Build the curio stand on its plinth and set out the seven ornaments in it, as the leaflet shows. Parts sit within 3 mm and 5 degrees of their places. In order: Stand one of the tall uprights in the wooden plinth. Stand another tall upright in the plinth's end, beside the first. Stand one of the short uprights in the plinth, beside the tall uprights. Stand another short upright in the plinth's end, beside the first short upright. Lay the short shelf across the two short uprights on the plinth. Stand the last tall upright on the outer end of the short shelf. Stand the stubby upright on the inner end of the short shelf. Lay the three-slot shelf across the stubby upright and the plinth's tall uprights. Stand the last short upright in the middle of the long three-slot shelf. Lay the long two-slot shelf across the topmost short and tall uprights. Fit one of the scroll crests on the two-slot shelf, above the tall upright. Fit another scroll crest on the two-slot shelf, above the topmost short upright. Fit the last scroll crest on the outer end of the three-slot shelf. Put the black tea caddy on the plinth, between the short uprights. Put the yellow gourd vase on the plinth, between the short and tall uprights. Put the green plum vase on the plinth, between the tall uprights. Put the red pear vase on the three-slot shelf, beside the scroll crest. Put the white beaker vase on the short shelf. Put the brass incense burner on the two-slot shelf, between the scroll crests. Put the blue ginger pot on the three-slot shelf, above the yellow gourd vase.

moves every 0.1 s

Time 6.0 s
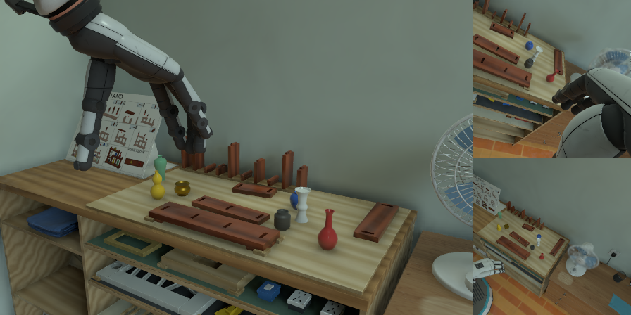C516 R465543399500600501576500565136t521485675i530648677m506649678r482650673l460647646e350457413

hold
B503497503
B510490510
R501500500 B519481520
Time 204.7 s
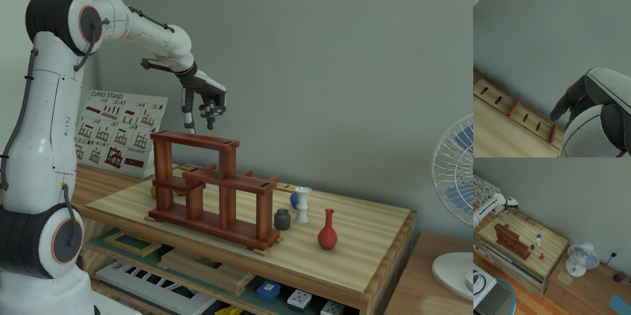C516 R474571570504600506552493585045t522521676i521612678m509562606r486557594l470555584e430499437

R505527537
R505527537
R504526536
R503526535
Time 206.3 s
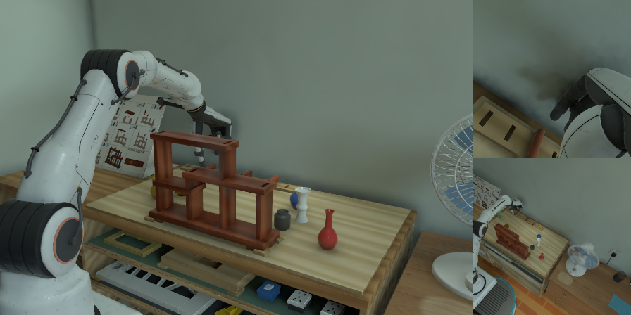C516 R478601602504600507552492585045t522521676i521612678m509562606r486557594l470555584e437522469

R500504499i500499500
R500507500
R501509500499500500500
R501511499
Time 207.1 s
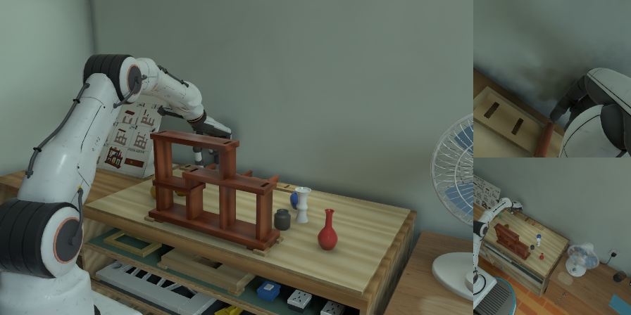C516 R478610603504600506552493585045t522521676i521611678m509562606r486557594l470555584e437524471

R500505499
R500501498
hold
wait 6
Rt500505500i500494500
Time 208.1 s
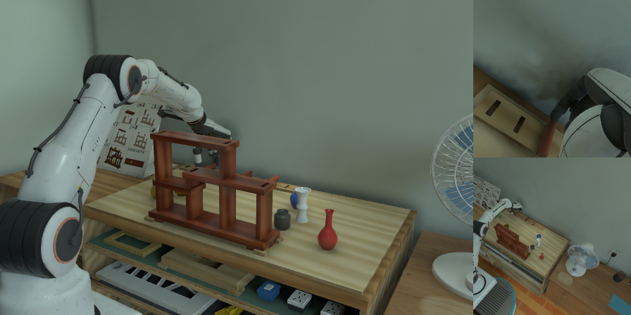C516 R478611603504600506552493585045t522521676i521611678m509562606r486557594l470555584e437524471

hold
Rt500505500i500494500
Rt500504500i500494500
Rt500504500i500493500
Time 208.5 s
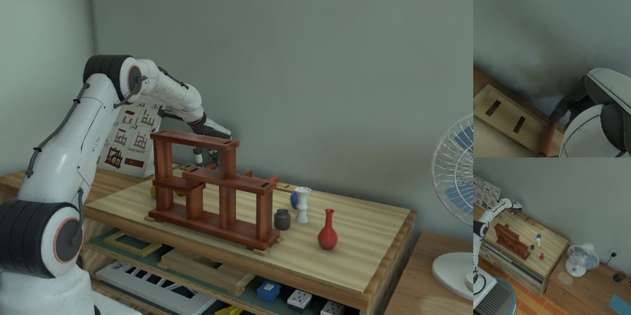C516 R478611603504600506552493585036t522526677i521605679m509562606r486557594l470555584e437524471

Rt499500500i500497499
Rt501512498i502486497m500500498r500500498l500500499
R500499498t501525495i503475494m500499495r500500496l501500496
Rt503534492i505466491r500500496
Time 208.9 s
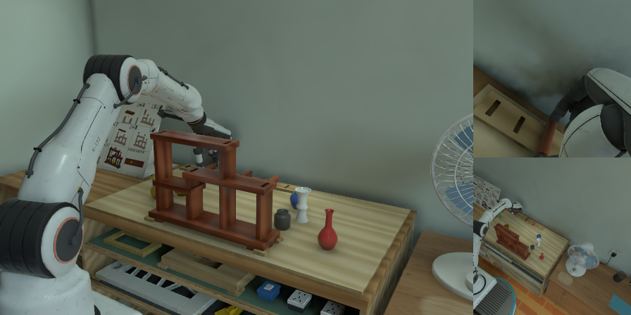C516 R478611603504600506552493585033t522528676i521603678m509562602r486557591l470556582e437524471

Rm500500495r500500496l501501496
Rt502533492i504465490m500500495r500500496l501501496
Rt503533492r500500496
Rm500500496r500501496l500501497
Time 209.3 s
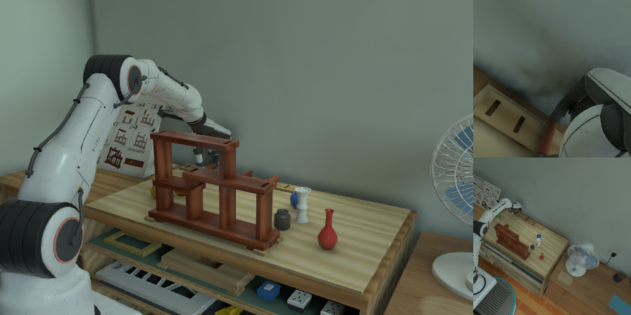C516 R478611603504600506552493585032t522528676i521603678m509561597r486557586l470557577e437524471

Rm500500496r500501496l500501497
hold
R500496498m500500496r499501496l500501497
R500492498
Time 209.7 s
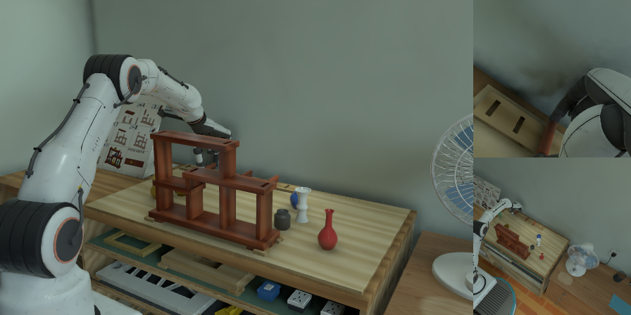C516 R478611602504600506552493585032t522528676i521603678m509562592r486558582l470558573e437524471

R500486498m500501497r499502498l500501498
R499480497
R499473497i505466491m500502499r500502499
R498468496
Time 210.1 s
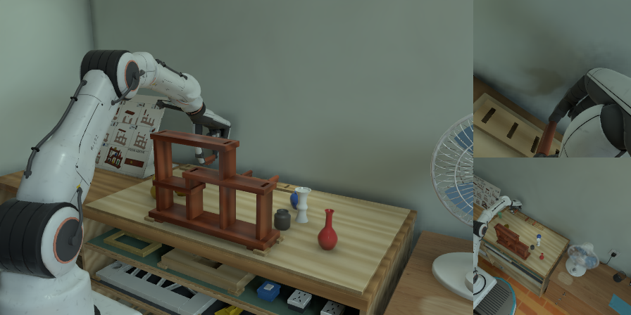C516 R477602602504600506552492585033t522528676i521602678m509563589r486560580l469559572e437522469

R498465492
R497462484
R497464476
R497467470
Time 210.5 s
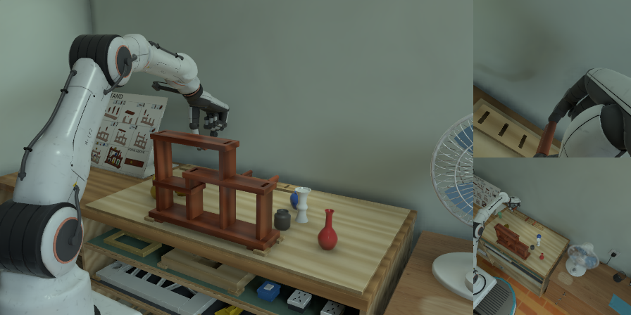C516 R476587594504600507552492585034t522528676i521602678m509564589r486560580l469559572e435514462

R497469467
R497469465
R497469466499501501500
R496470467
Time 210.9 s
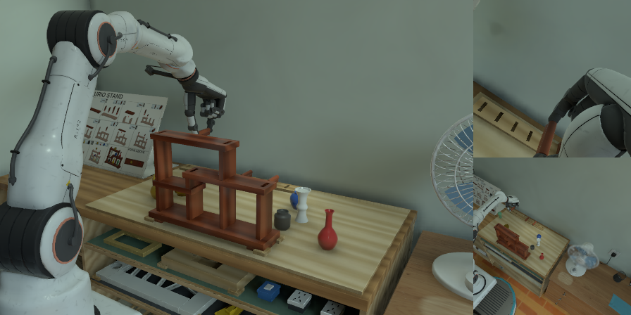C516 R474573580504600507553492584034t522528676i521602678m509564589r486560580l469559572e432504447

R496470467
R498469466
R498470466
R497470465
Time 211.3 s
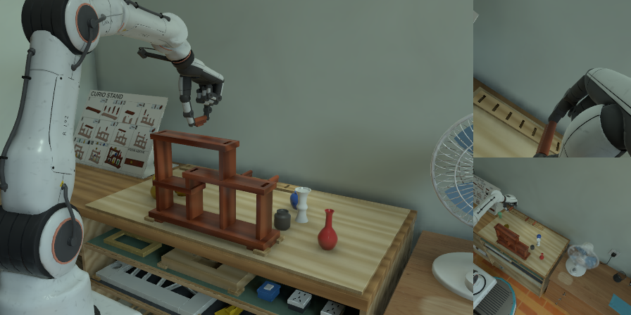C516 R472561566504600507553492584034t522528676i521602678m509564589r486560580l469559572e429497434

R496472465
R495474465
R493478464
R490483462
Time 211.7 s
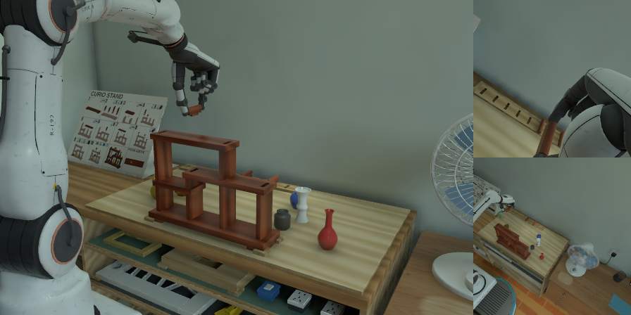C516 R470550551504600507553492584034t522528676i521602678m509564589r486560580l469559572e425494419

R487488461
R485493460
R484495459
R483495459
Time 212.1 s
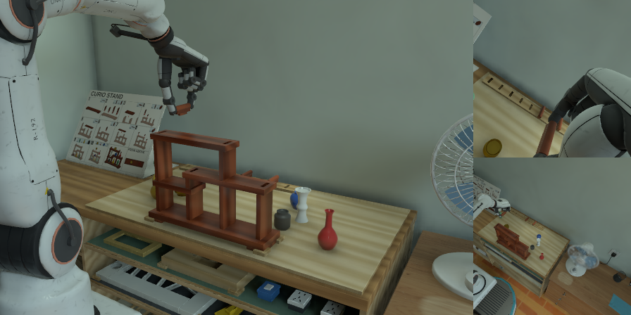C516 R463547534504600507553491584034t522528676i521602678m509564589r486560580l469559572e420492402

R483495460
R483495460
R483495459
R484496461
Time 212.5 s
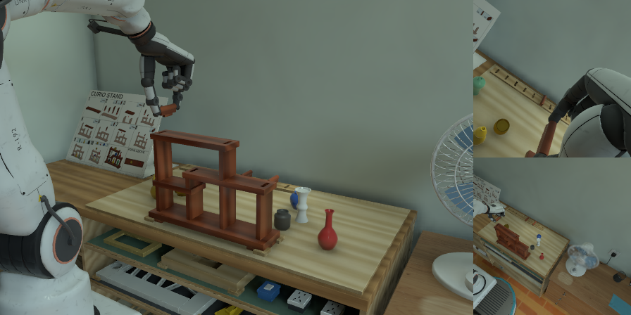C516 R455545517504600508553491584034t522528676i521602678m509564589r486560580l469559572e416495384

R487503468
R492512481
R496517491
R499515496
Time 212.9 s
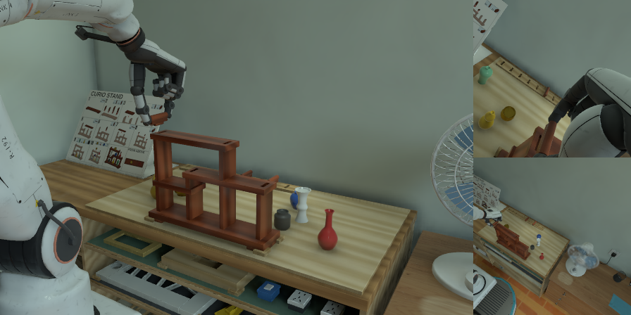C516 R452550509504600507553492584034t522528676i521602678m509564589r486560580l469559572e414498375

R500509499
R500504499
hold
hold
R501499500
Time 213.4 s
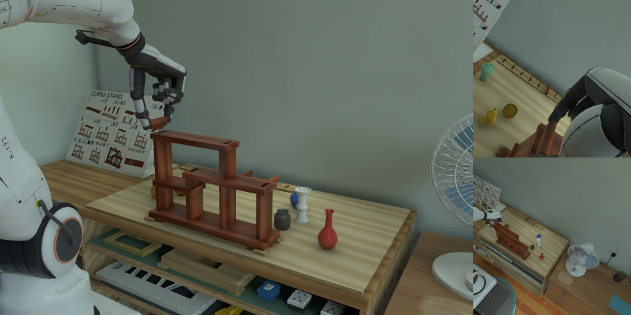C516 R452552509504600506553493584034t522528677i521602678m509564589r486560580l469559572e414498374

hold
hold
R501500501
hold
hold
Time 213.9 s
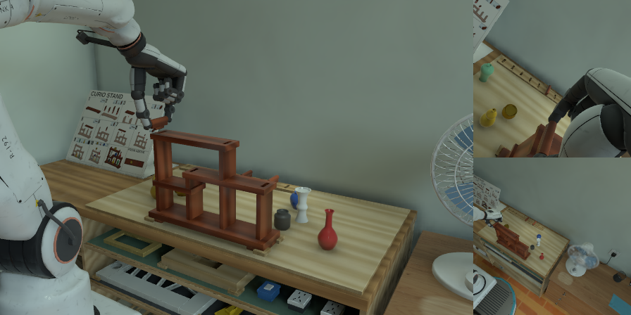C516 R452552509504600506553493584034t522528676i521602678m509564589r486560580l469559572e414498375

hold
R501500499
R502502500500500499500
R503503501500499498500
R504503502
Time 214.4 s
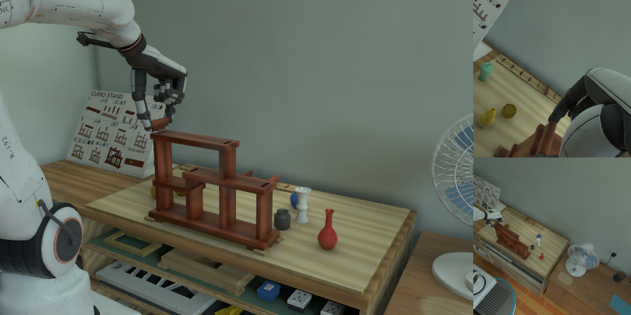C516 R453553510505600506553492585034t522528677i521602678m509564589r486560580l469559572e414498375

R504502501500499499500
R502502500
R501502499
R500502499
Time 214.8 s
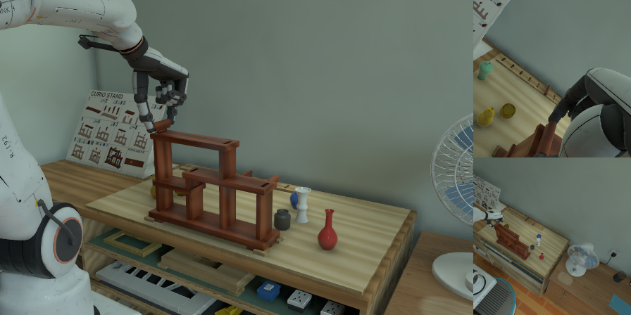C516 R454554510506600506552492585034t522528676i521602678m509564589r486560580l469559572e414497376

R500502500
R500503500
R501503500
R501503500
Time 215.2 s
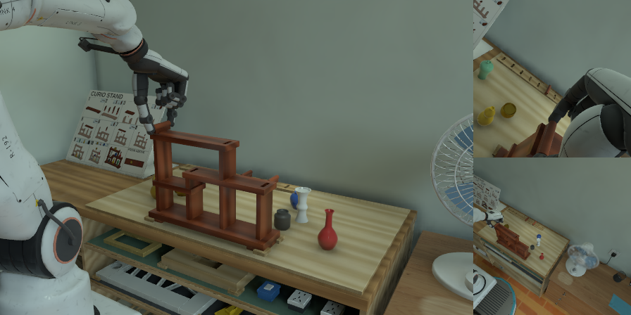C516 R454555510506600506552492585034t522528676i521602678m509564589r486560580l469559572e414497376

R501502500
R501502499
R501502499
R500503499
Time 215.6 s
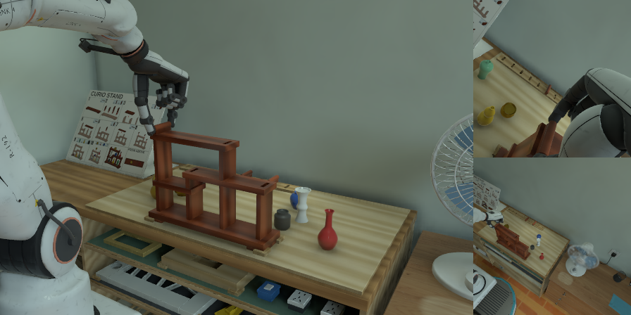C516 R454556510506600506552492585034t522528676i521602678m509564589r486560580l469559572e414497376

R500504500
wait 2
R501502499
R501501499t502526494i503474494r500501499
Rt500509499i501491499
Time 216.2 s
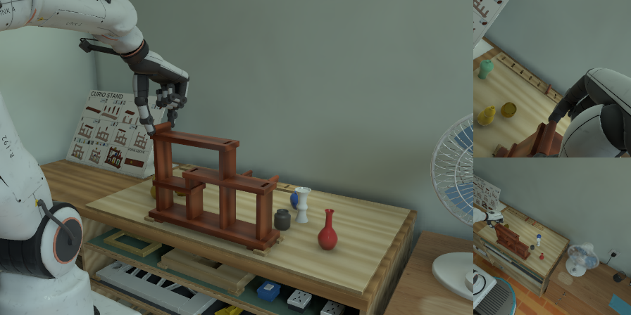C516 R454556510506600506552492585034t522528676i521602678m509564589r486560580l469559572e414497376

Rt500499500i500501500r500499500
Rt500498500i500501500r500499500
Rt500498500i500501500
Rt500498500i500501500
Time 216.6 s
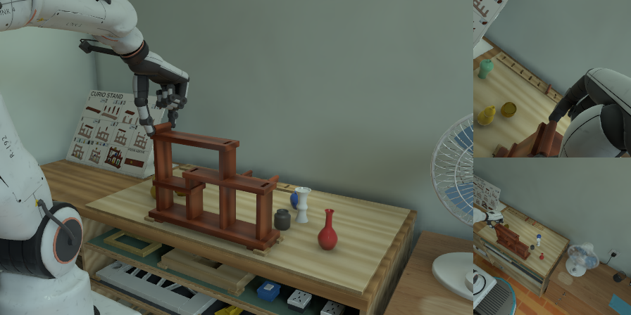C516 R454556510506600506552492585037t522525677i521605678m509564589r486560580l469559572e414497376

Rt500495500i500505500m500499502r500500502l500499502
Rt500493500i501510499m500499508r500499502l501496504
Rt499495500i500507500m500497510r500498508l501498507
Rt500498500i500503500m500499510r500498506l501499505
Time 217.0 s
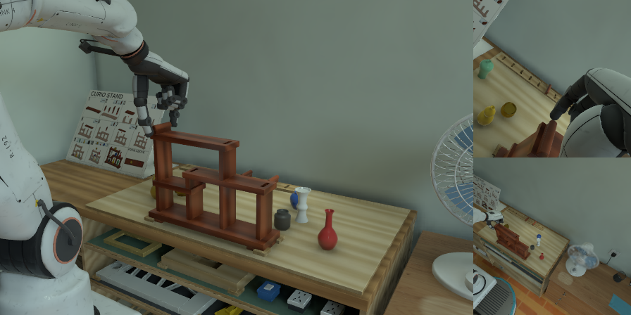C516 R454556510506600506552492585047t522519677i522614678m509562597r486558583l470556576e414497376

Rm499500508l500500503
Rr500500503l500501504
Rt500501500l500501504
Rm500500501r500500503
